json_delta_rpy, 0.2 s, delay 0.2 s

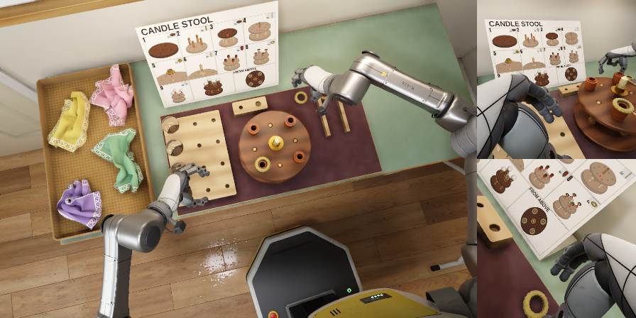R 752 -126 74, 1 0 -100, 94 34 2, 57, tips 13 14 134, 26 87 135, 7 88 135, -11 43 71. L 529 283 192, -13 -60 -79, -98 20 0, 55, tips 13 -15 134, 26 -86 135, 7 -86 136, -11 -43 71. Base. Camera 423 217 1087, 17 -6 -98, -30 -95 0

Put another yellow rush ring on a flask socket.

{"right": {"position": {"x": 0.3, "y": 0.2, "z": -12.7}, "grip": 0.56}}
